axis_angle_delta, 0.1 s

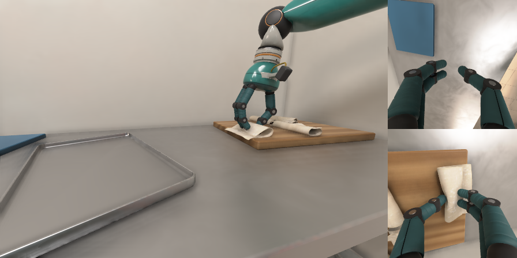R 507 -289 891, 2 17 -98, 9 98 18, 20, tips 0 -20 146, 12 18 146, -12 17 146. L 442 367 982, 17 1 -99, -98 -6 -17, 21, tips 0 20 145, 12 -19 147, -12 -19 146. Base. Head -18 12. Camera 184 -29 960, 93 -30 -21, -31 -95 0

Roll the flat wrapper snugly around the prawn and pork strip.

right position: 0.1 0.2 0.0; rotation: -0.72 0.25 -0.64 0.3; gripper: 1.8; thumb: 0.0 0.1 -0.1; index: 0.0 -0.1 0.0; middle: 0.0 0.0 0.0
left gripper: 2.1; thumb: 0.0 0.0 0.0; index: 0.0 0.0 0.0; middle: 0.0 0.0 0.0
base: 0.0 0.0 0.0
